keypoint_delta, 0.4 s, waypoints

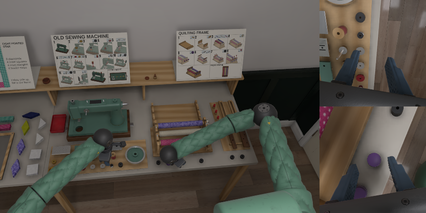R 167 1330 674, 38 87 32, 65 0 -76, 50. L -216 1225 614, 0 100 0, -6 0 -100, 44. Base. Camera 1391, 3 78 62, 100 -4 0

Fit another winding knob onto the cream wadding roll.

R503514504505499494494499506 L500500500 B500500500
